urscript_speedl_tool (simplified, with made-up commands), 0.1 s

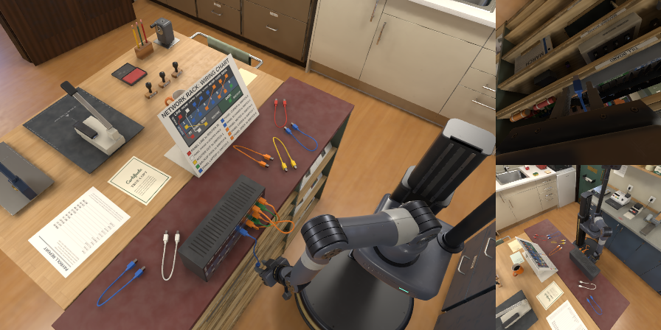R 58 1320 444, -52 73 44, -72 -10 -68, 32. Base. Camera 2005, 0 82 58, 100 0 0

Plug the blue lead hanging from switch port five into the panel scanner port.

speedl(in_tool([0.000, 0.004, 0.029, 0.00, 0.00, 0.00]), a=5)
rq_move(182)
set_base([0.000, 0.000, 0.00])
